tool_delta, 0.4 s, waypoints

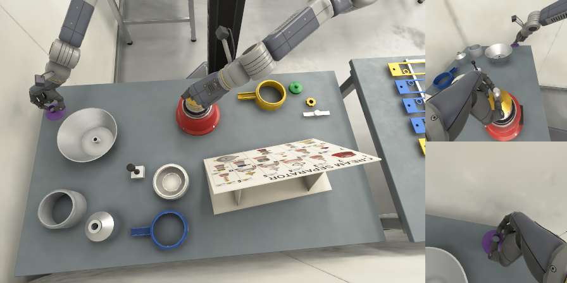R -552 730 367, -5 88 -47, -99 -1 10, 11, tips 17 28 107, 18 64 108, 6 44 67, -10 40 60, -21 39 54. L -39 617 380, -26 89 38, 82 0 57, 13, tips 17 -27 107, 18 -64 108, 6 -45 63, -10 -43 56, -22 -41 51. Base. Camera 791, 2 94 33, 100 -2 0

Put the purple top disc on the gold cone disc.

R550454434514501476489t500503498i501494498m500500497r500501497l500501498 L496531451501501499514t499509500i499489499m500500507r500502504l500501504 B500500500
